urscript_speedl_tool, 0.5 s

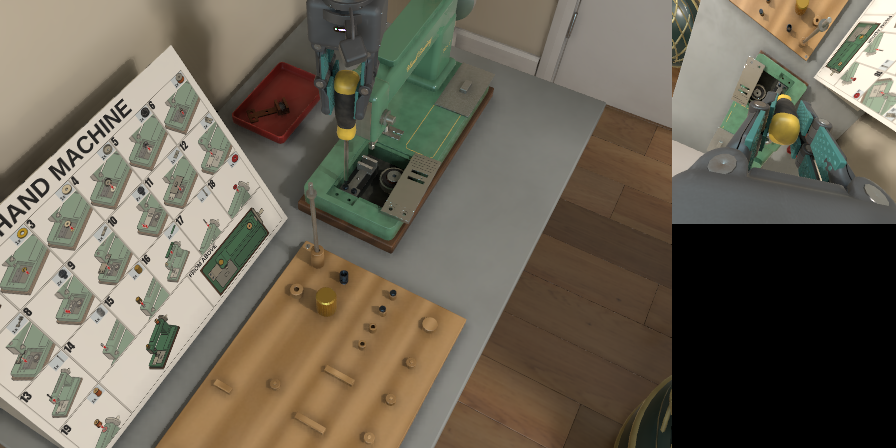R 9 610 620, 0 100 -1, -97 0 22, 27. Base. Camera 840, -1 82 57, 100 1 0

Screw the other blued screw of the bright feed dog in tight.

speedl(in_tool([-0.003, 0.004, 0.000, 0.01, -0.02, 2.00]), a=5)
rq_move(255)
set_base([0.000, 0.000, 0.000])
